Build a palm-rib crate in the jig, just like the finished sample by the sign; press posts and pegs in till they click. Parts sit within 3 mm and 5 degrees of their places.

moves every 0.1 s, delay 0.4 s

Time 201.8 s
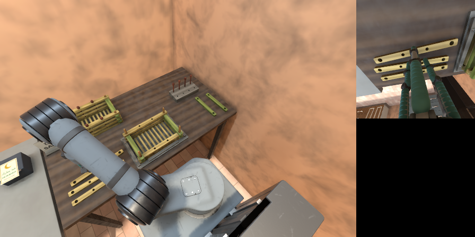C554 R397703325500600500533500594047e424580306

R500508500
R500505500
R500502500
hold
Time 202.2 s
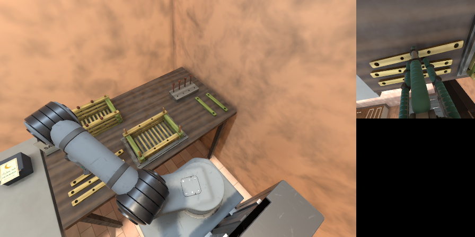C554 R397709325500600500533500594047e423584307

hold
R500500500500500500460
R500500500500500500460
R500500500500500500460
R500500500500500500460
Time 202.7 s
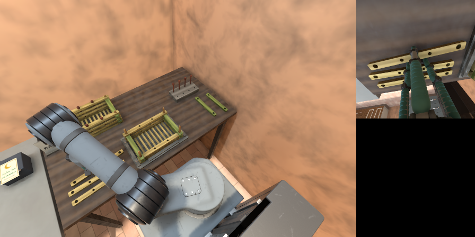C554 R397711325500600500533500594047e422586308

R500500500500500500463
hold
hold
hold
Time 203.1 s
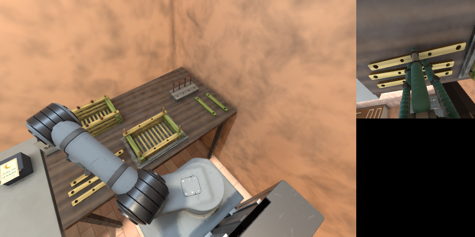C554 R397711325500600500533500594037e422586308

R500495500
R500487500
R501473500
R503459500
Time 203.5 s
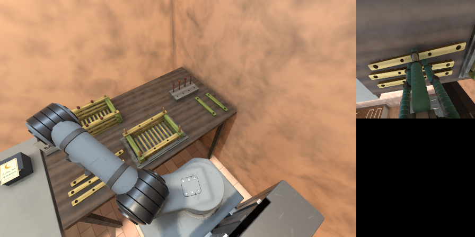C554 R397711325500600500533500594036e422586308

R512454504
R527460510e527466499
R541472516499501499500e532473504
R549483519499502499500e531479511
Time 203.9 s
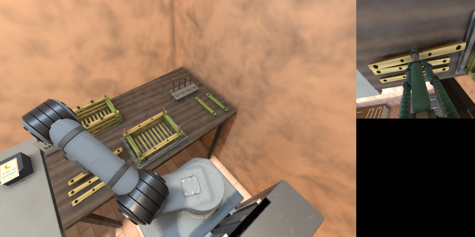C554 R397703325499600500533500594035e424581307

R552490520500502499500
R553492521500502499500
R554491520
R554491520
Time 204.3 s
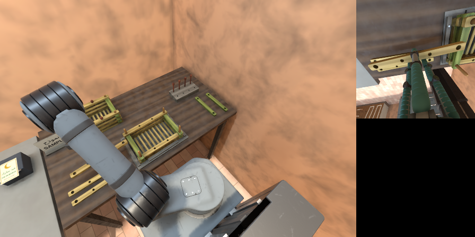C554 R410687330499600500534500594035e435567306

R553491520500501499500
R553491520500502499500
R553491520
R553491520500502499500
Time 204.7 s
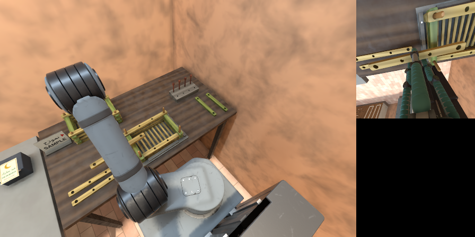C554 R432683338499600500536500593035e448559313

R553492520
R552492520
R544493517499501499500
R531495512
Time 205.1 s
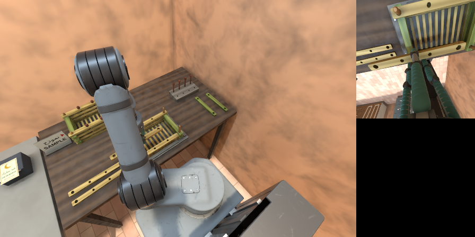C554 R455679347499600501538500593035e462554319

R518497507
hold
hold
hold
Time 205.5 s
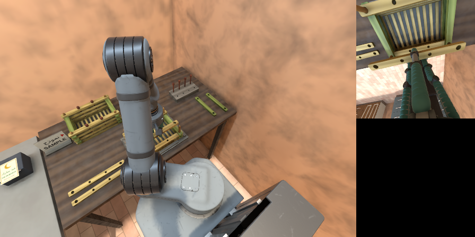C554 R474676354499600500539501592035e475551325

hold
hold
R504503495e502502496
R507506490
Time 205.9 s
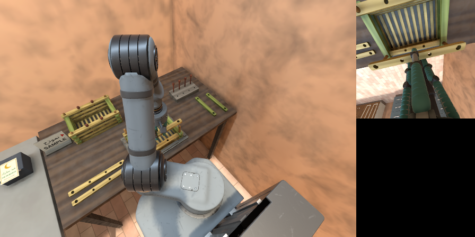C554 R477676356500600500539500592035e478550327

R505508492501500499500
R502508497
R500510500
R500512501
R500518500
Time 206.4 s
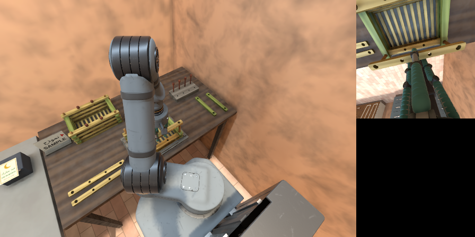C554 R479677354499600500539500592035e479551326

R500524500
R500525500
R500521500
R500514500
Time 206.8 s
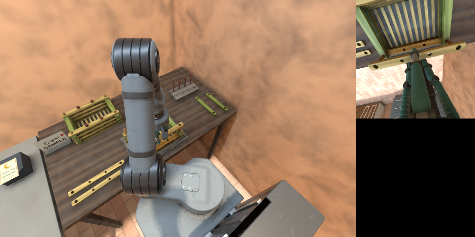C554 R479681353500600500539499592035e479553328

R500508500
R500504500
hold
hold
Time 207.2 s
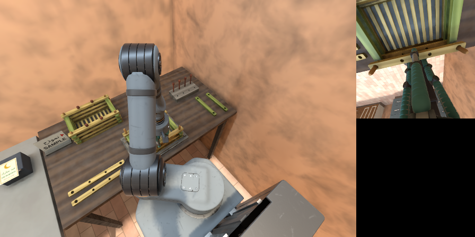C554 R479691353500600500539500592035e479561336

R500501500500500500515
R500501500500500500512
hold
hold
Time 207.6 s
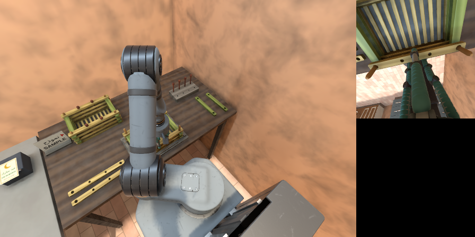C554 R479693353500600501539499592035e478562338

hold
hold
R500495500
R500487500
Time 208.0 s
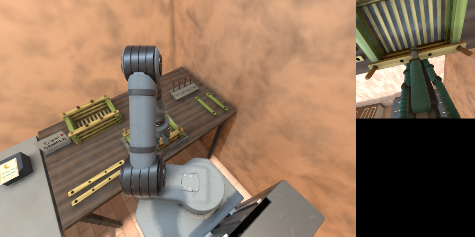C554 R479694353500600500539499592047e479563338

R500473500
R500458500
R504454505500504500500
R512461513499512500500
R520477524499518500500
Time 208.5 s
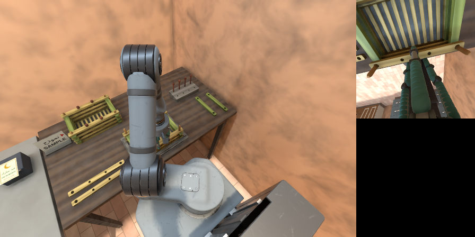C554 R479691353500600501539499592047e479560336

R526496532499519500500
R529508535499520500500
R530512535500520500500
R530512534501520500500
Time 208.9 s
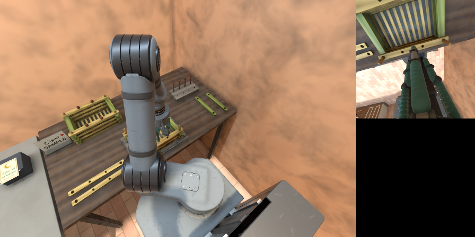C554 R481673356500600501546499589047e480549325

R529512534501519500500
R529512535501519500500
R529512535501520500500e519519525
R529512534501520500500e519519523
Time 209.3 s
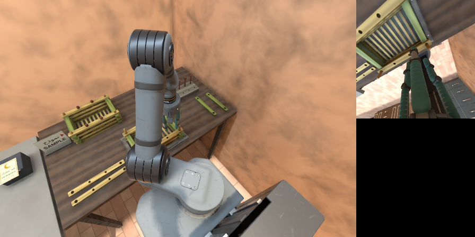C554 R493674369500600499570500572047e487552336

R529512534501519500500e520521525
R529512535501519500500
R529512535501519500500
R529512534501519499500
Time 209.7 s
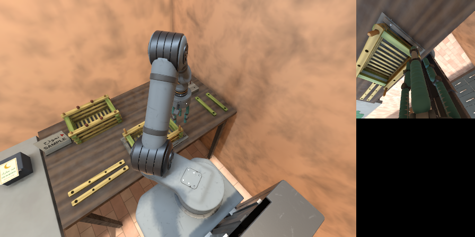C554 R506680384500600499588500548047e495560348

R529512534501519499500
R529512534502519500500
R529512535502520500500
R529512535501520500500
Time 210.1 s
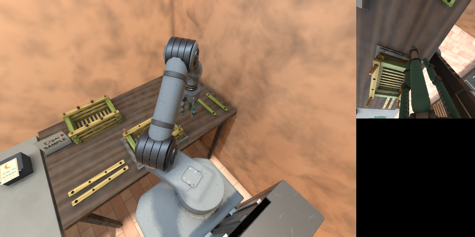C554 R518685399500600499598501521047e504570360

R529512535501519500500
R529512534501518500500
R528512533501517500500
R523513527502513500500
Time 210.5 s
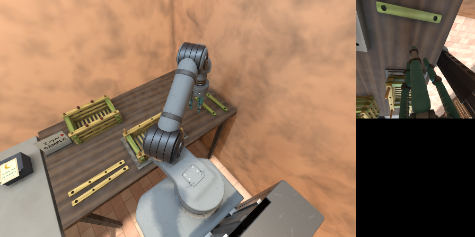C554 R530690414500600499600500492047e514580371

R514515517502506500500
R505512508
hold
R500500501501500499500
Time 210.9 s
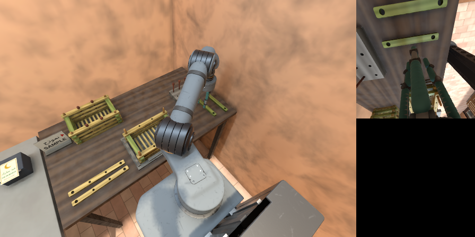C554 R543696428500600498594500465047e524593381

hold
hold
hold
hold
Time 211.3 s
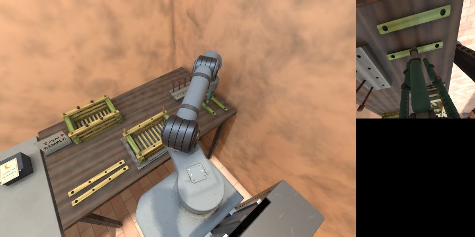C554 R546700433500600499592500460047e528599384

R500505500
R500511500
R500515500
R500515500
R500513500
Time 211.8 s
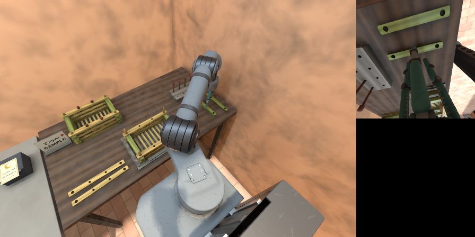C554 R547700433500600500592500460047e527599384

R500512500
R500510500
R500509500
hold
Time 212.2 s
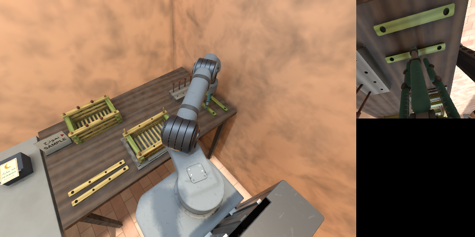C554 R547706433500600500592500460047e528603385

hold
R500500500
hold
R500500500500499500460
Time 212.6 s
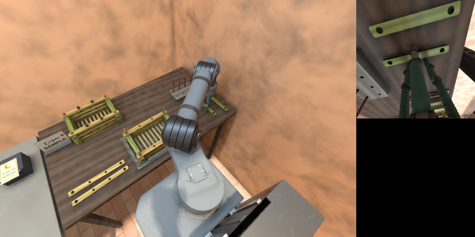C554 R547710433500600500592500460047e528606385

R500500500500499500460
R500500500500500500460
R500500500500500500460
R500500500500500500490
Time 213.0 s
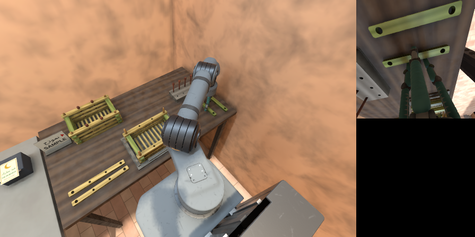C554 R547711433500600500592500460047e528607385

R500500500500500500490
R500500500500500500490
hold
R500499500
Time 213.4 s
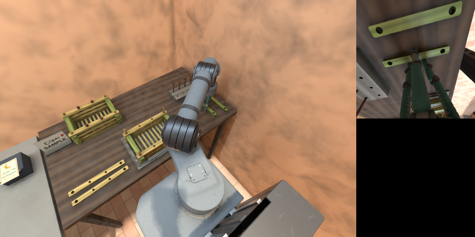C554 R547711433500600500592500461036e528607385

R499492500
R497483498
R485476488
R472474477
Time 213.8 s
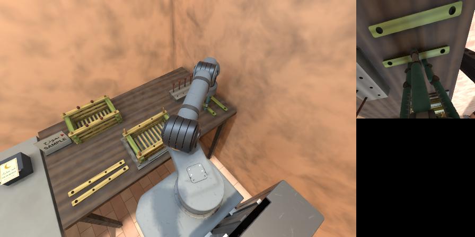C554 R547711433500600500592500460035e528607385

R462475470e467466479
R459477468499500500500e466469476
R458478467
R459478467
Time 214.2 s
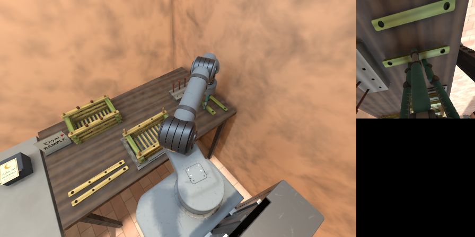C554 R542703429500600501592500460035e525600383

R459479467
R458479467
R458478467
R459478467
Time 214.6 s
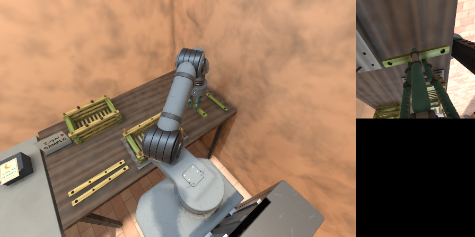C554 R526693416500600502592501460035e511585372

R460479468
R462480470
R471485477
R481491485
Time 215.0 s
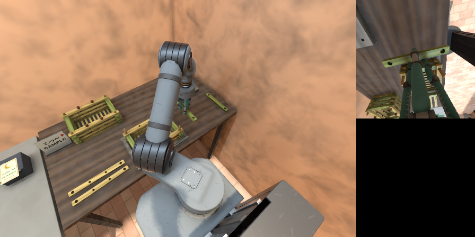C554 R508684402500600502592500460035e499572360

R491496493
R497499498
hold
hold
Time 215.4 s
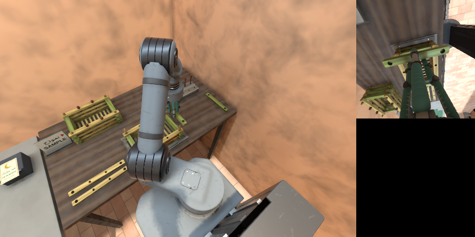C554 R494676391500600501592500460035e488563348

hold
R495503496
R491506492
R492508493
R497508498
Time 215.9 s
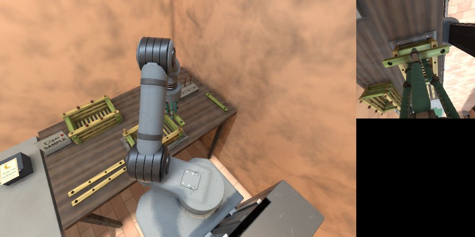C554 R492676390500600500592500460035e487562346

R500511500
R501515501
R500521500
R499524500
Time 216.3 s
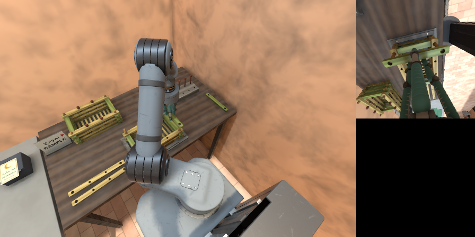C554 R490678388500600500592500460035e485562346

R500519500
R500511500500500500500
hold
hold
